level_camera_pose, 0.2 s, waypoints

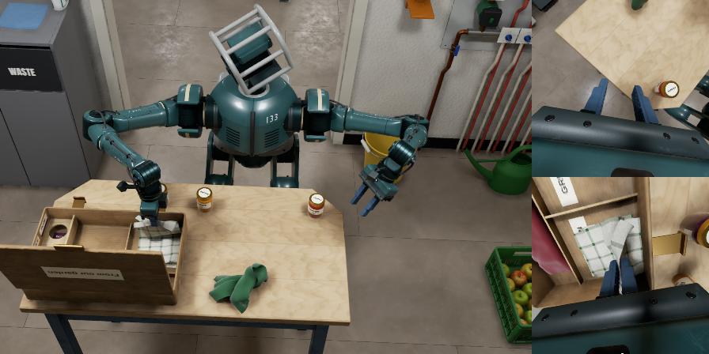R -291 1478 1104, 0 100 -3, 1 3 100, 6. L 321 1396 1109, -47 85 -26, -48 0 88, 40. Base. Camera 1586, 2 75 66, 100 -3 0
R427869526500600497501503600006 L580849527453585474452500588040 B500500500

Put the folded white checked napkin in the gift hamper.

R428872523500600500500500600007
